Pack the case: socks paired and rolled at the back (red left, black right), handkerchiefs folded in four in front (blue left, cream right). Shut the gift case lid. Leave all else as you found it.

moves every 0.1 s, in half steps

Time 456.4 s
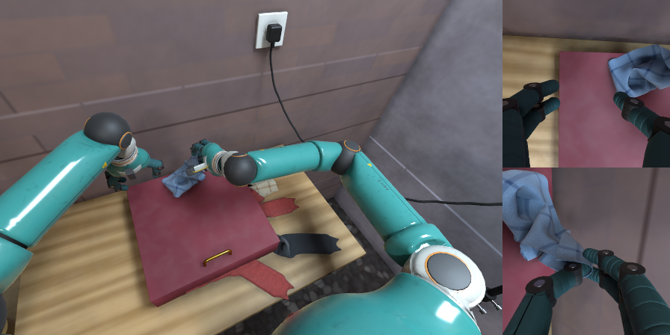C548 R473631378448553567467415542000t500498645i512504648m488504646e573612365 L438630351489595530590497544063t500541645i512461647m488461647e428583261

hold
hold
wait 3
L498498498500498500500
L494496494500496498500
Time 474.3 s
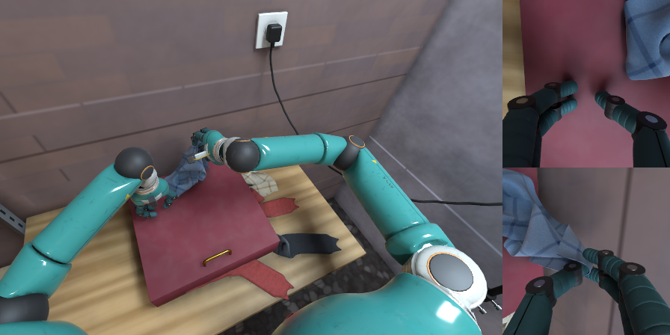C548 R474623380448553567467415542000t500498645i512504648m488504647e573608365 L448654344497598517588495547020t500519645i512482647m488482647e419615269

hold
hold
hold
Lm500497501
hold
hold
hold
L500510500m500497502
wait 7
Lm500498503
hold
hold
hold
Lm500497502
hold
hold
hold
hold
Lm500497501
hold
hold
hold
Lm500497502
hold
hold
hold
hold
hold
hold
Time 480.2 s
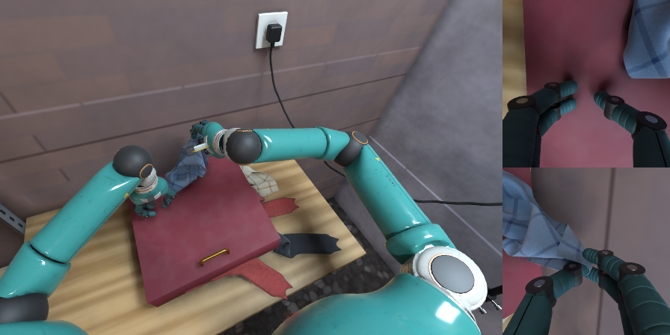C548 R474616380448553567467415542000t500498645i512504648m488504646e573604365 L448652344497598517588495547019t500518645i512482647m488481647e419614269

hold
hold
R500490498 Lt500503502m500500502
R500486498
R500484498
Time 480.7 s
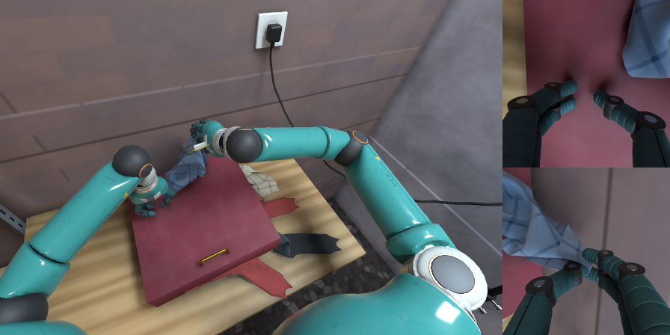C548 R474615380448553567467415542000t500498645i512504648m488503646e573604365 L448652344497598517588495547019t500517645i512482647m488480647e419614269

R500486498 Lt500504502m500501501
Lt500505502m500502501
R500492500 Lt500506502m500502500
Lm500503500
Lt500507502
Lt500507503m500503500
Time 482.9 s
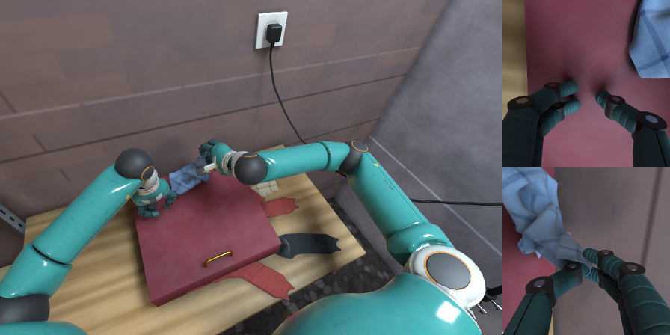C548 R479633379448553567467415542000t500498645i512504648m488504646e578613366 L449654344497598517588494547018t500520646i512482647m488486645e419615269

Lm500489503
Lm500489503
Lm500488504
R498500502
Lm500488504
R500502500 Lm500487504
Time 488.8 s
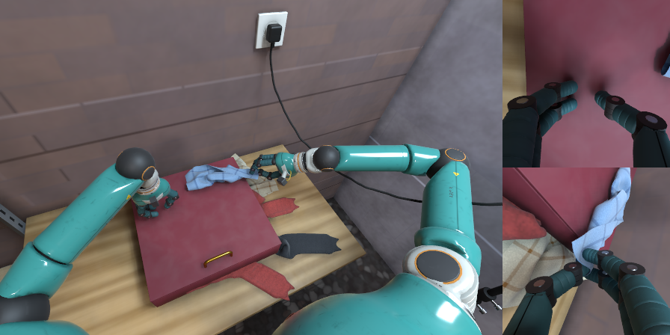C548 R518651382422557524445418517000t500498645i512504648m488503646e636607358 L449654344497598518588494547020t500519645i512482647m488482647e419615269

hold
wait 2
R500500500
R502500500
R508502500
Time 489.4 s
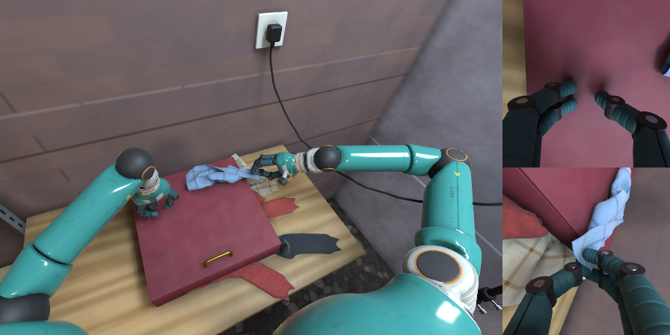C548 R518651382422557524445418517000t500498645i512504648m488503646e637606357 L449654344497598518588494547020t500519645i512482647m488482647e419615269

R512502500
R512500500
R508500500 Lm500480504
hold
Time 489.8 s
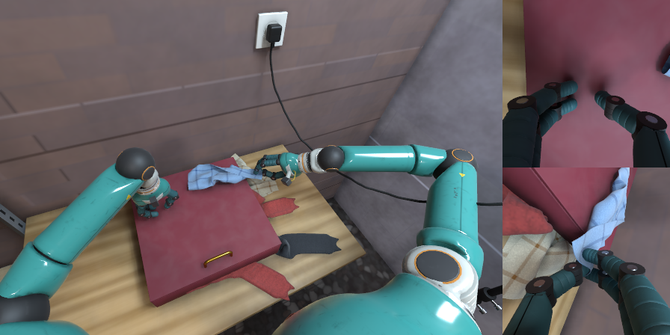C548 R520651382422557524445418518000t500498645i512504648m488503646e639605356 L449654344497598518588494547020t500519645i512482647m488482647e419615269

R500502500
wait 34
Lm500480503
hold
hold
Lm500481504
hold
hold
Lm500482505
hold
R500500500 Lm500483505
R506500500
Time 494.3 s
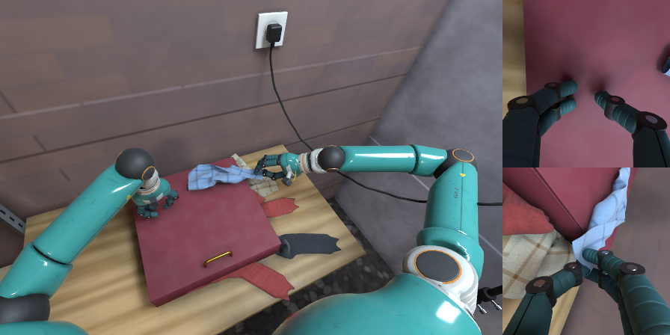C548 R521651382422557524445418517000t500498645i512504648m488503646e639605356 L449654344497598518588494547020t500519645i512482647m488481646e419615269

R510500500
R512502500
R512502502
Lm500483504
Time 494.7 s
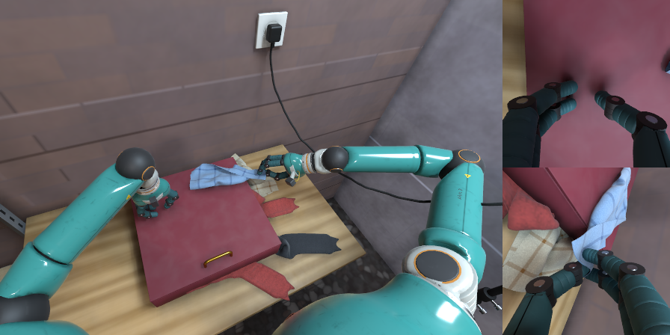C548 R523651382422557524445418518000t500498645i512504648m488503646e641604354 L449654344497598518588494547020t500519645i512482647m488481647e419615269

hold
Lm500484504
R500500500
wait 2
R502502500
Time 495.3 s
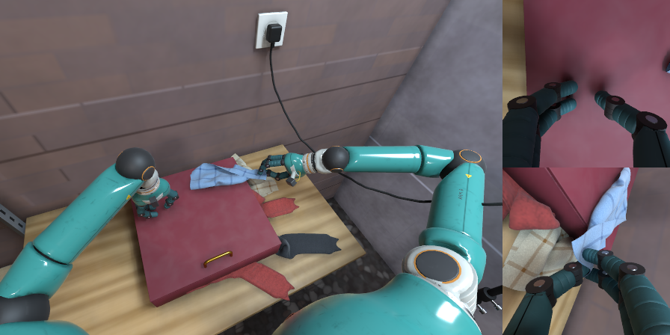C548 R524651382422557524445418517000t500498645i512504648m488503646e642604354 L449654344497598518588494547020t500519645i512482647m488481647e419615269

R508502500
R514502500 Lm500485505
R514502500
R508502500
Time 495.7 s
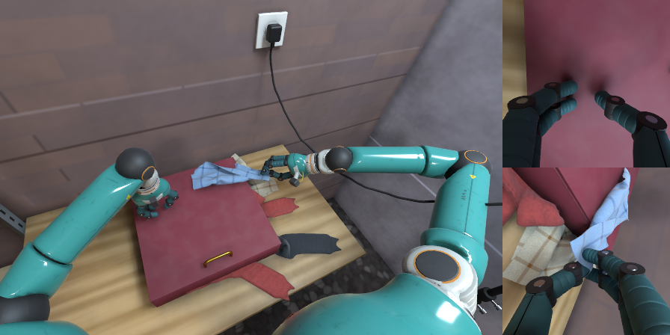C548 R527651382422557524445418517000t500498645i512504648m488503646e644603353 L449654344497598518588494547020t500519645i512482647m488481647e419615269

hold
L496516498
hold
Lm500485504
hold
R502500502 Lm500485503
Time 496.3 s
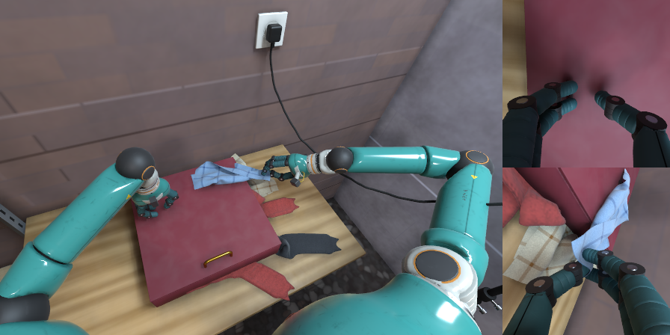C548 R527651382422557524445418517000t500498645i512504648m488503646e644602352 L449654344497598517588495547020t500519645i512482647m488482647e419615269

R508500500
R512500500
R512502500
R510502500
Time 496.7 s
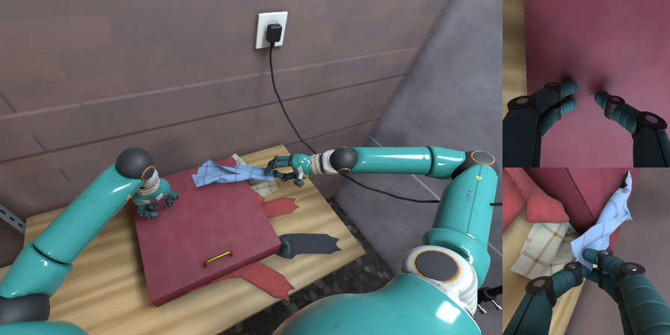C548 R530651382422557524445418517000t500498645i512504648m488503646e646601351 L449654344497598517588495547020t500519645i512482647m488481647e419615269

hold
R500502500 Lm500486504
hold
hold
hold
hold
hold
Lm500487503
hold
hold
hold
Lm500487504
hold
hold
hold
hold
hold
Lm500488504
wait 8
Lm500488505
hold
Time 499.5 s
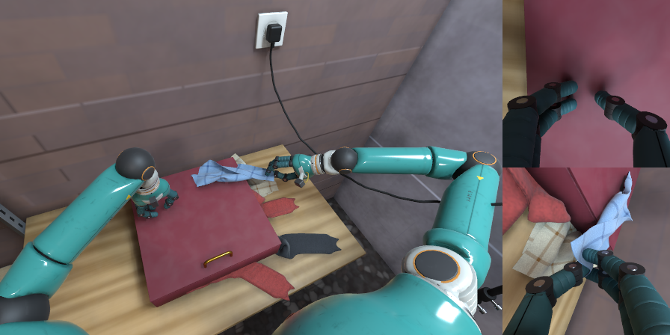C548 R530652382422557524445418517000t500498645i512504648m488503646e646601350 L449654344497598517588495547020t500519645i512482647m488482646e419615269

hold
Lm500488504
hold
hold
hold
Lm500488503
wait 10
Lm500488503
hold
L498512496500504500500t500501500i500499500m500487503
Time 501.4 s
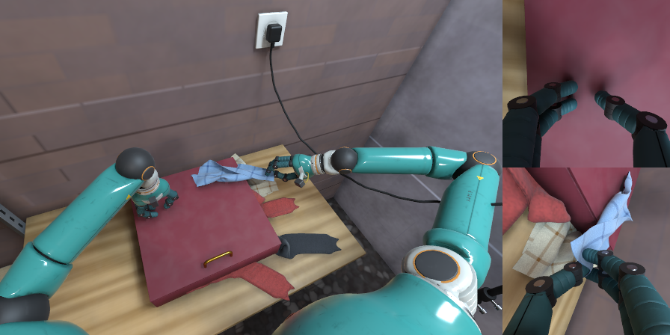C548 R530652382422557524445418517000t500498645i512504648m488503646e646601350 L449654344497598517588495546020t500519645i512482647m488482647e419615269

L506498490498514502500m500486503
L514482484498524504500t500502500i500498500m500485503
L518468482500530504500
L520460484500532504500t500502500i500498500m500503498
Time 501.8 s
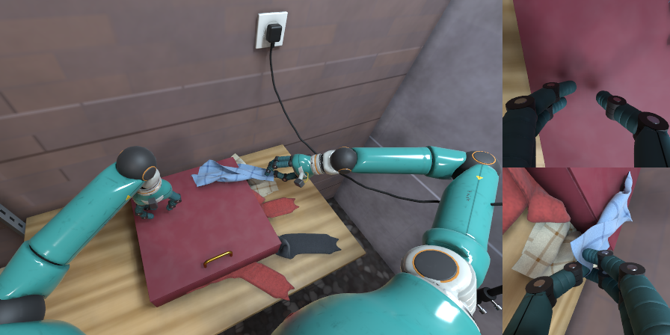C548 R530652382422557524445418517000t500498645i512504648m488503646e646601350 L452649341497598517595498530029t500521645i512480647m488468649e419613268

L522462486500530504500m500509497
L524466485500530506500t500502500i500498500m500509498
L528478479498534506500i500499500m500506499
L533492477498536504500i500499500m500502500
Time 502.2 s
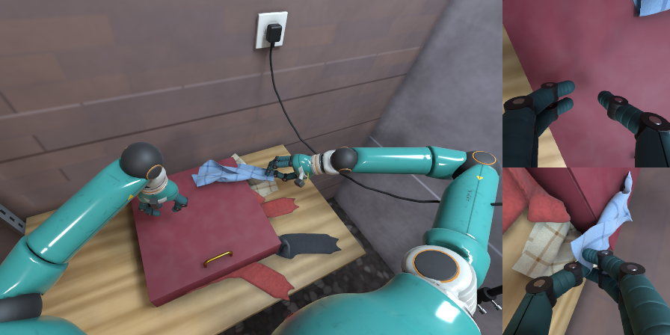C548 R530652382422557524445418517000t500498645i512504648m488503646e646601350 L458643337497598517600502505027t500523645i512479647m488478647e419610269

L537496477500536504500
L537496477500536504500t500501500i500499500e500490500
Re498494500 L535496475498536504500e500480498
L535496473498536504500t500501500i500499500m500499500e498476494
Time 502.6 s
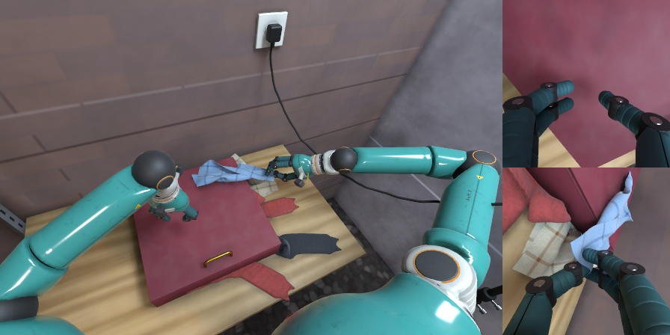C548 R530652382422557524445418518000t500498645i512504648m488503646e646600350 L466642331499598517597505478029t500523645i512478647m488478647e419608268

L537498473500536504500t500501500i500499500e500484498
L539500473500536506500t500501500i500499500
L537498475498536506500t500501500
L539496475498536504500t500501500i500499499m500499499
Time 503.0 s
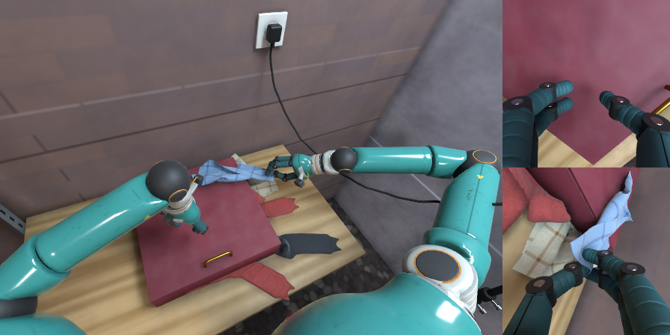C548 R530652382422557524445418518000t500498645i512504648m488503646e646600350 L474642325499599517587509452031t500524645i512477647m488477647e419605269

L539496473500536504500t500501500
L537496475500536504500t500501500i500498500m500498500
L537496475498536504500t500501500
L537498473498536504500t500501500
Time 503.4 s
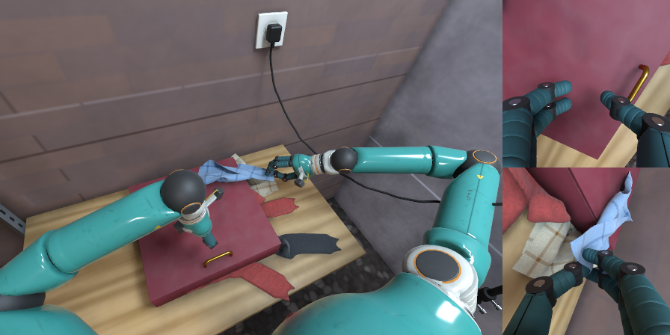C548 R530652382422557524445418518000t500498645i512504648m488503646e646600350 L481641320500599517573511433033t500525645i512476646m488475647e421605272

L537500473500534504500t500501500
L537500475500534504500t500501500i500499500m500499500
L537500475498536506500t500501500e510480516
L535502475498534506500i500499500e508470512
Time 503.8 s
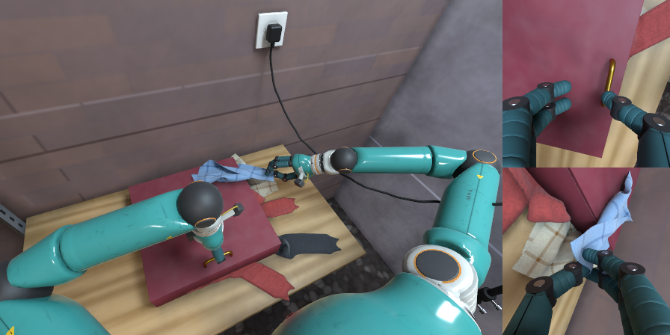C548 R530652382422557524445418518000t500498645i512504648m488503646e646600350 L490641314501599516549514414035t500527645i512475647m488474647e423604276

L524518483500520502500e504492506
L514534490e500514502
L506540494
L504540494
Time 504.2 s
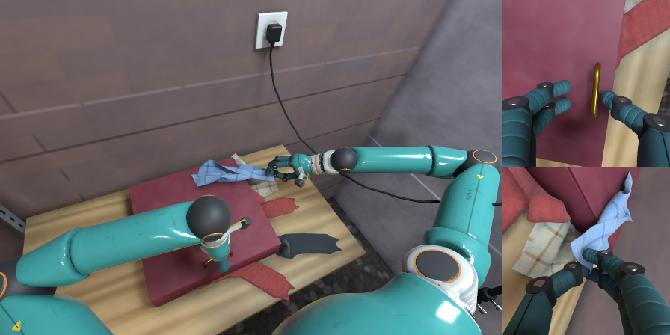C548 R530652382422557524445418517000t500498645i512504648m488503646e646600350 L493648312501599516544514411036t500527645i512474647m488474647e424604277

L504542496
L504538496
L504522498
hold
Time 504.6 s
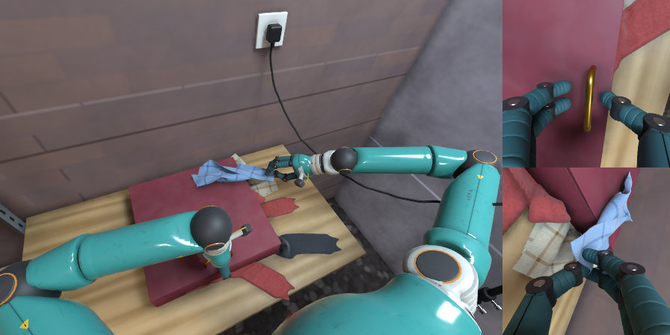C548 R530652382422557524445418517000t500498645i512504648m488503646e646600350 L494654311502599516544514411034t500525645i512474647m488474647e424609277

L500506502t500502501
Lt500503501
hold
Lt500503502
Lt500504502
hold
hold
hold
Lt500505502
hold
hold
hold
Lt500506501
hold
hold
hold
hold
Lt500506502
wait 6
Lt500507502
hold
hold
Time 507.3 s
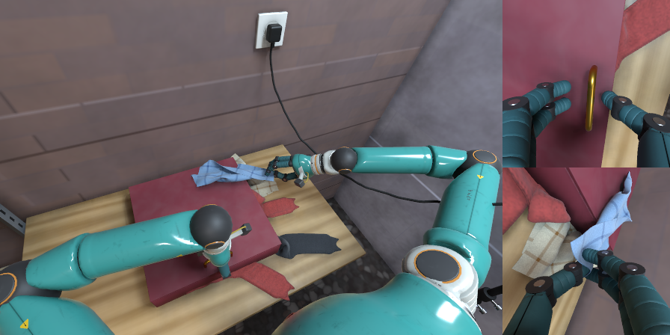C548 R530652382422557524445418518000t500498645i512503648m488503646e646600350 L494653311502599516544514411035t500527645i512474647m488474647e424609277

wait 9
L502512498t500499501i500504500m500505500
L502514496t500496500i500505500
Lt500495500i500505500m500505500
Lt500496501i500505500m500505500
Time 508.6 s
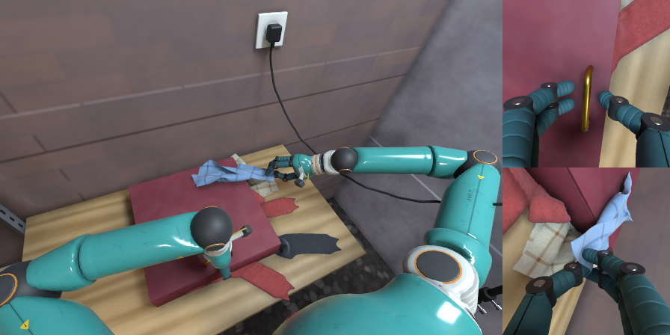C548 R530652382422557524445418517000t500498645i512503647m488503646e646600350 L494654310502599516544513411027t500523645i512478647m488479647e424609277

Lt500497501i500505500m500505500
L498512504t500497501i500505500m500505500
Lt500496501i500505500m500505500
Li500505500m500505500
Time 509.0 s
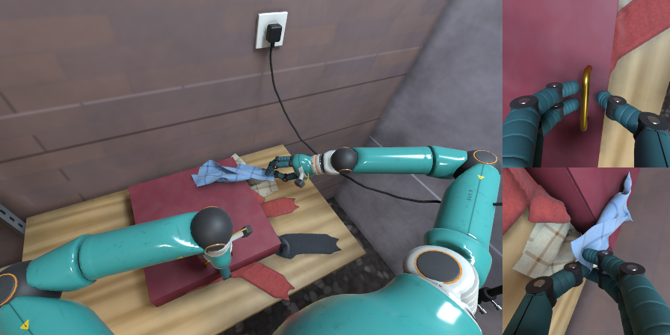C548 R530652382422557524445418517000t500498645i512503647m488503646e646600350 L495654310502599515544513411018t500520645i512485647m488485647e424609277

Lt500496500i500505500m500506500
Lt500495500i500505500m500506500
Li500505500m500506500
Li500505500m500506500
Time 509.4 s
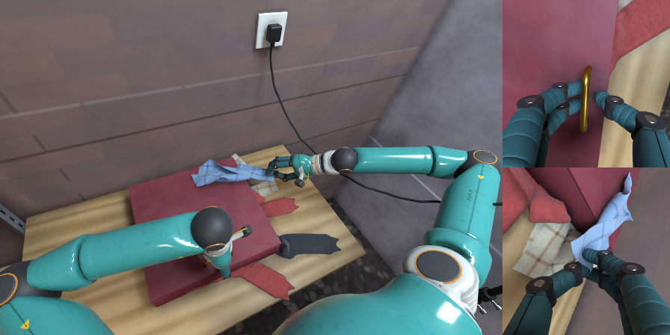C548 R530652382422557524445418517000t500498645i512503647m488503646e646600350 L495654310502599515544513411009t500517645i512490647m488492647e424609277

Lt500496501i500505500m500505500
Li500505500
Lt500496501
Lt500495500
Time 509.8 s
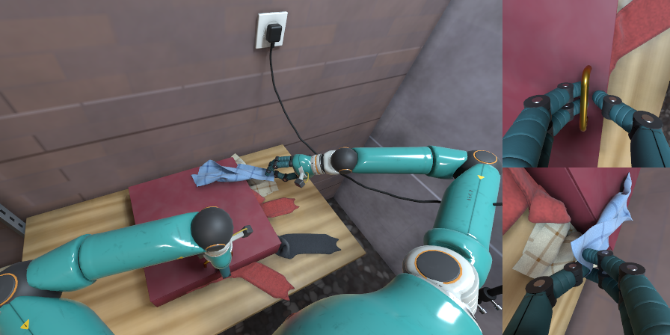C548 R530652382422557524445418517000t500498645i512503647m488503646e646600350 L495654310502599515544513411004t500516646i512495647m488495647e424609277

Lt500494500
Lt500494500
Lt500495500
Lt500496501
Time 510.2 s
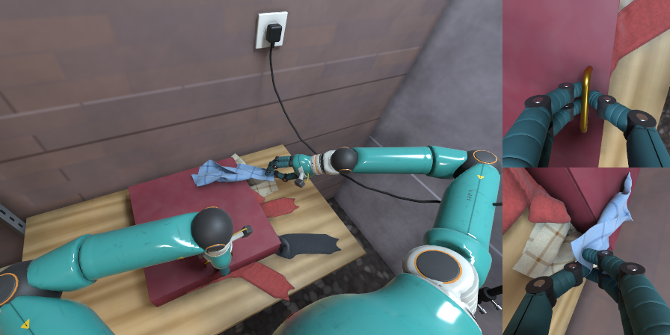C548 R530652382422557524445418517000t500498645i512503647m488503646e646600351 L495654310502599516544513411000t500508645i512496647m488496647e424609277

Lt500496501
Lt500495498i500505498m500505498
Lt500484490i500515492m500515492
Lt500477485i500520488m500520488
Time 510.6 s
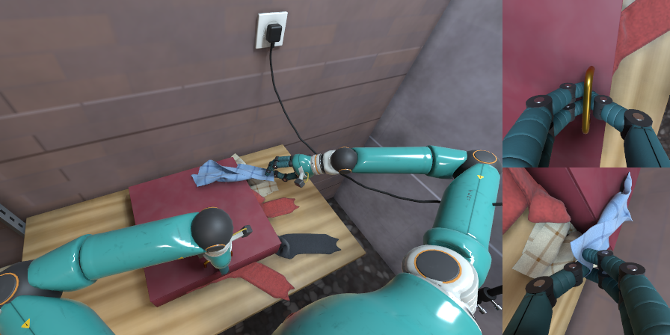C548 R530652382422557524445418518000t500498645i512503647m488503646e646600350 L494654311502599516544514411000t500504643i512499645m488498645e424609277

R496498500 L498496502t500472480i500525485m500526485
R492496500 L498480504m500524486
R492492502 L498466510t500475482m500522487
R496488504 L498462508t500476483
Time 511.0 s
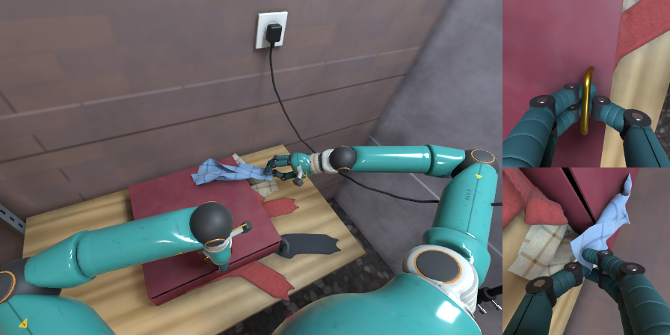C548 R529650382422557524445418518000t500498645i512503647m488503646e645600351 L494650312501599516544514411000t500502642i512503644m488504643e424607277

R498486504 L498458510
R498484506 L496456510
R498482506 L494454510m500518489
R498482508 L492456510
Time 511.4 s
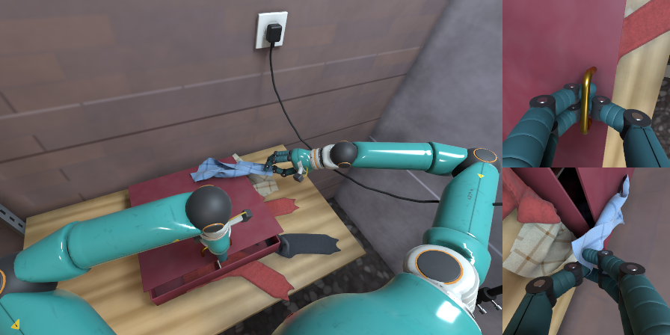C548 R528647383422557524445418518000t500498645i512503647m488503646e645599351 L493640313502599516544514411000t500502642i512503644m488505643e424602278

R498490506 L494470508
R498496502
hold
hold
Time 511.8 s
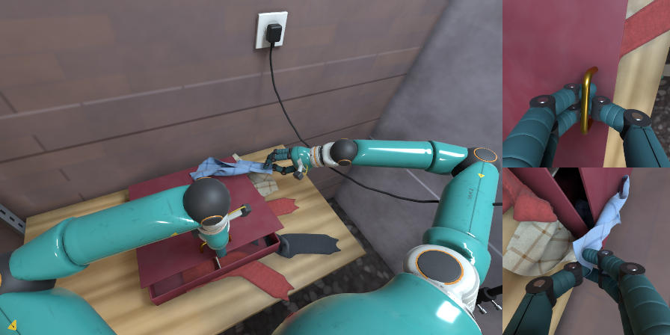C548 R528646384422557524445418518000t500498645i512503647m488503646e645599351 L493638314501599516544514411000t500502642i512503644m488505642e425600278

hold
hold
hold
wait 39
L498496502
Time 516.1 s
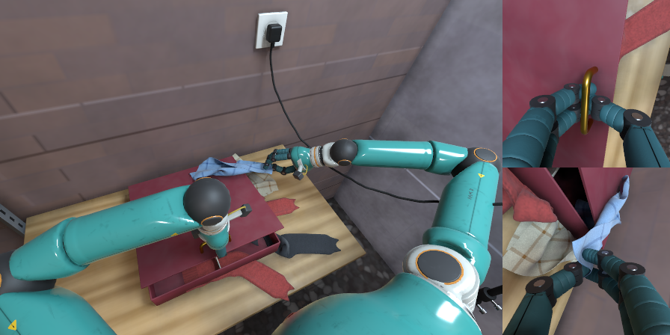C548 R528646384422557524445418517000t500498645i512503647m488503646e645599351 L493638314501599516544514411000t500502642i512503644m488505642e425600278

R500496502 L496478508498500498500
R500490502 L494460514496500498500e504472500
R500486504e498496500 L492450520494502498500e504452494
R498486506e498496500 L490448522494502498500e506452494
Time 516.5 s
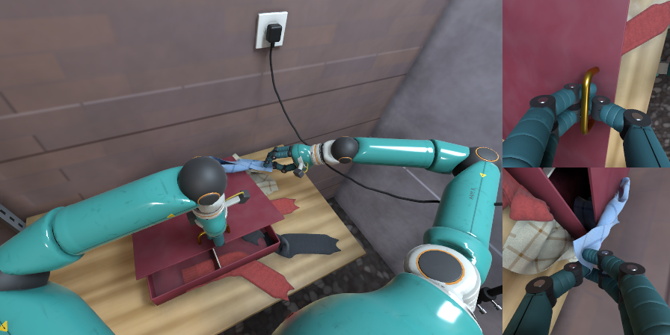C548 R528644384422557524445418517000t500498645i512503647m488503646e645598351 L491631316503599513544511411000t500502642i512503644m488506642e425594278

R498488504m500476486 L487448524496500498500e506462496
R500484504 L487448526496500496500e510458496
R498482506 L487446530494500496500i500519488e512460500
R498488504 L487452530494500498500e514466504
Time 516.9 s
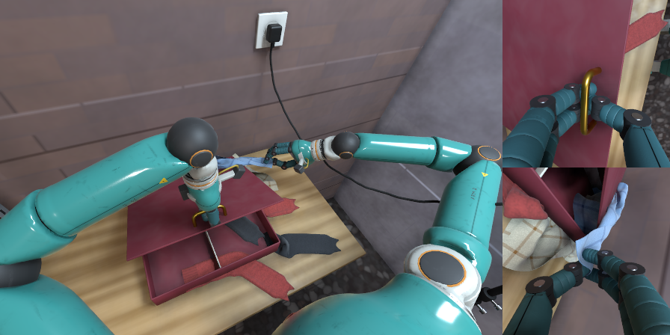C548 R527640385422557524445418517000t500498645i512503647m488503646e645597351 L488618322505600508544505410000t500501642i512503644m488506642e427586277

R498492504 L492470520e510476502
L498488508
hold
hold
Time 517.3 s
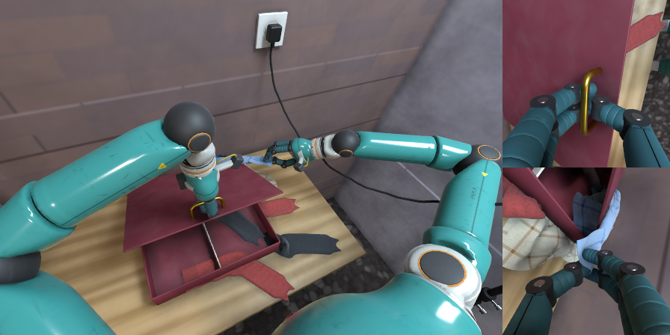C548 R527639386422557524445418517000t500498645i512503647m488503646e644596351 L488615324505600508544505410000t500501642i512503644m488505643e429582277

R500500500 L500500500500500498500
hold
hold
hold
R506500502
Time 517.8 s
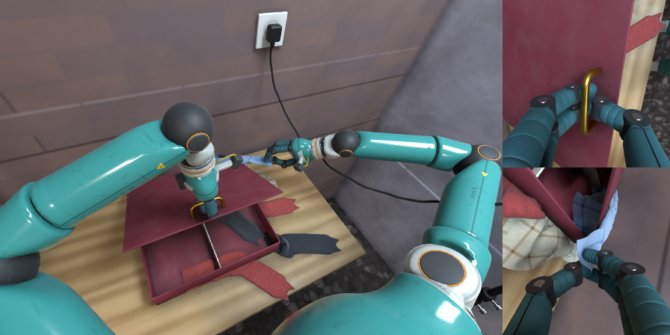C548 R527639386422557524445418517000t500498645i512503647m488503646e644596351 L488615324506600508544504410000t500501642i512503644m488505643e428583277

R512500504
R516500506
R514500508
R514500508
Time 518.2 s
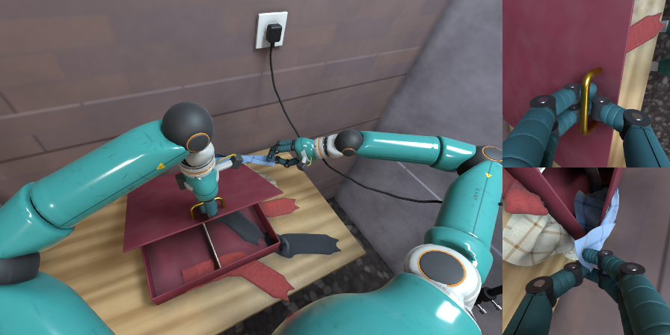C548 R530639387422557524445418517000t500498645i512503647m488503646e646596350 L488615324506600508544504410000t500501642i512503644m488505643e428583277

R514500508
R510498506
hold
hold
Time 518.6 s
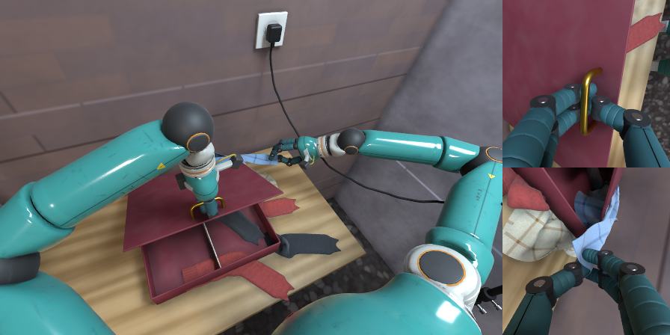C548 R531639388422557524445418517000t500498645i512503647m488503646e647595349 L488615324506600508544504410000t500501642i512503644m488505643e428583277

hold
hold
R502500500
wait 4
R510500504
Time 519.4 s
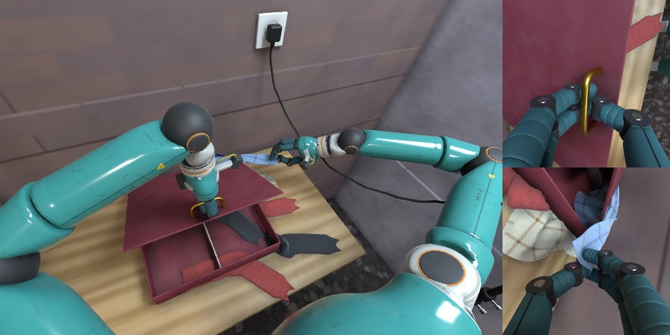C548 R532639388422557524445418517000t500498645i512503647m488503646e647595349 L488615324506600508544504410000t500501642i512503644m488505643e428583277

R520500508
R524500511
R522500510
R512500508
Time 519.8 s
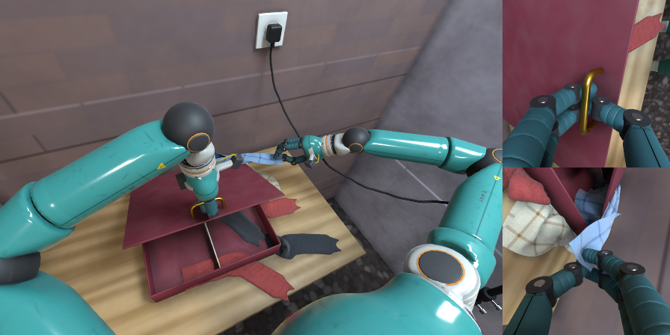C548 R536639390422557524445418518000t500498645i512503647m488503646e649594347 L488615324506600508544504410000t500501642i512504644m488505643e428583277

hold
hold
R502498500
hold
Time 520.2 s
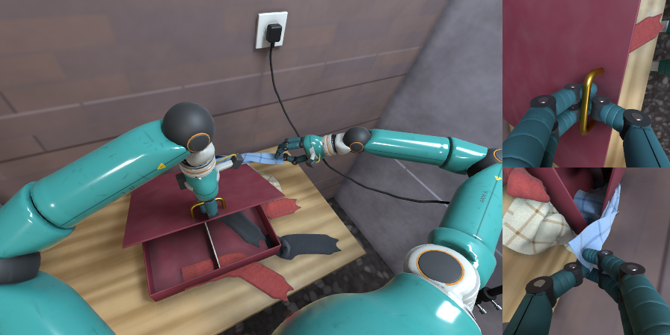C548 R536639390422557524445418518000t500498645i512503647m488503646e650594346 L488615324506600508544504410000t500501642i512504644m488505643e428583277

R502500500502500500500 L500500500500500500500
R508500504
R518500508
R524500513
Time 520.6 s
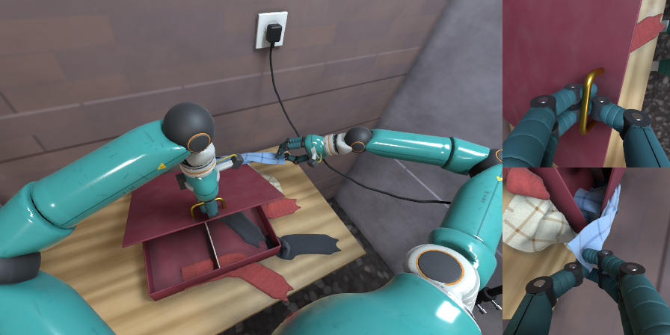C548 R538639391422557524445418517000t500499645i512503647m488503646e651594345 L488615324506600508544505410000t500501642i512504643m488505643e428583277

R524500511m500476485
R516500508
R508500504
hold
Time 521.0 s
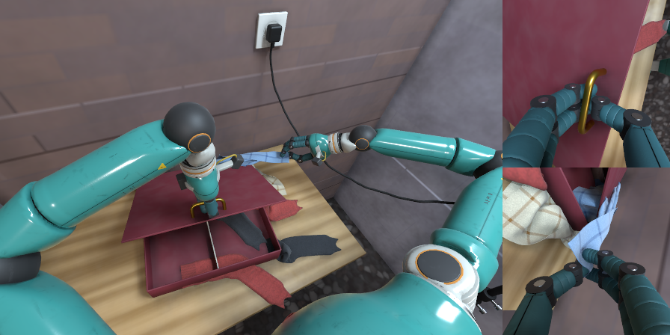C548 R541639392422557524445418517000t500498645i512503647m488503646e652593344 L488615324505600508544505410000t500501642i512504643m488505643e429583277

hold
hold
R510498504
R518498508
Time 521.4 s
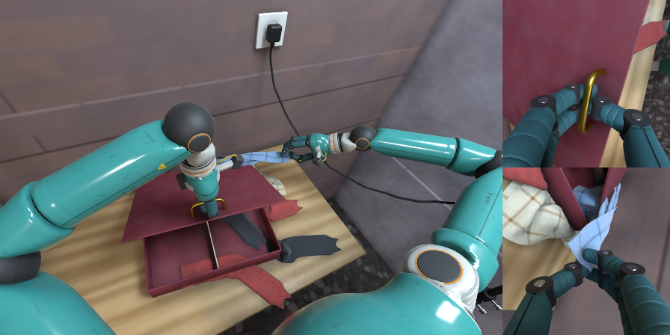C548 R541639392422557524445418517000t500498645i512503647m488503646e652593344 L488615324505600508544505410000t500501642i512504643m488505643e429583277

R524498509
R524500509
R516500506
hold
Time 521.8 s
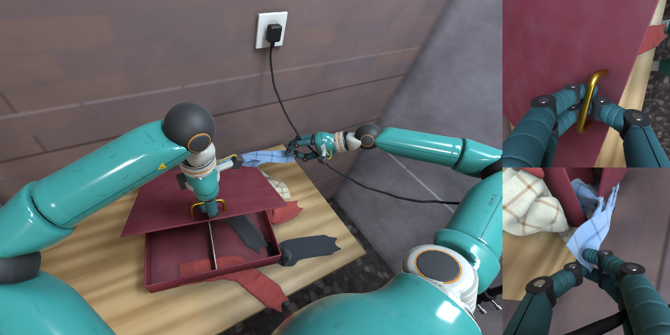C548 R545639394422557524445418517000t500498645i512503647m488503646e654592342 L488615324505600508544505410000t500502642i512504643m488504643e429583277

hold
hold
hold
R510500504
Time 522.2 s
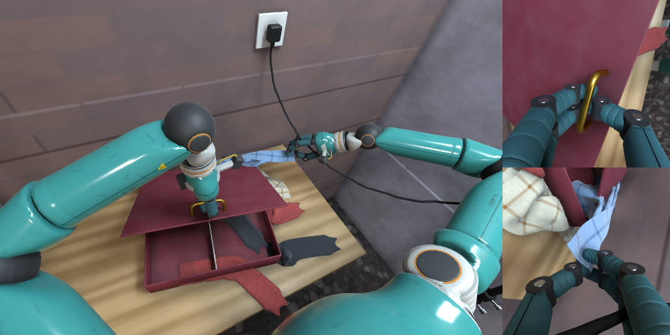C548 R545639394422557524445418517000t500498645i512503647m488503646e654592342 L488615324505600508543505410000t500502642i512504643m488504643e429583277

R518500508
R522500510
R520498508
R514498506
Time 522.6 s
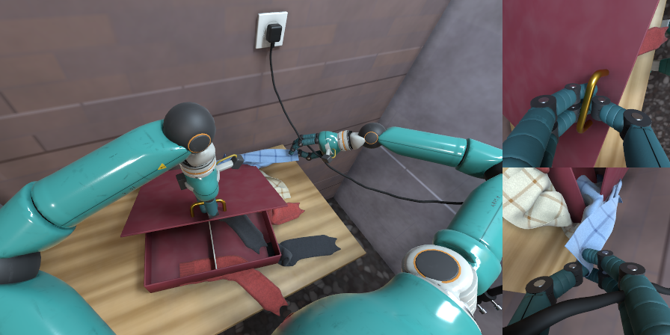C548 R549639396422557524445418517000t500498645i512503647m488503646e655591340 L488615324505600508544505410000t500502642i512504643m488504643e429583277

hold
hold
R504498502
hold
